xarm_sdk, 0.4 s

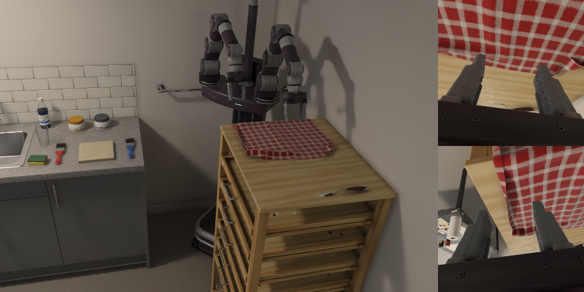R 396 189 518, 32 33 -89, -72 69 0, 54. L 405 497 501, 27 25 -93, -70 71 -1, 63. Camera 1979 1026 1334, -74 -43 -52, -53 85 5
right.set_servo_cartesian([396.3, 188.9, 517.6, -179.9, 27.2, -133.9])
right.set_gripper_position(489)
left.set_servo_cartesian([404.6, 497.3, 501.5, -179.6, 21.6, -135.2])
left.set_gripper_position(574)

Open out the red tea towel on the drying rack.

right.set_servo_cartesian([398.1, 190.3, 516.9, -179.9, 27.1, -133.9])
left.set_servo_cartesian([471.1, 541.0, 455.6, -179.8, 19.7, -136.2])
left.set_gripper_position(493)
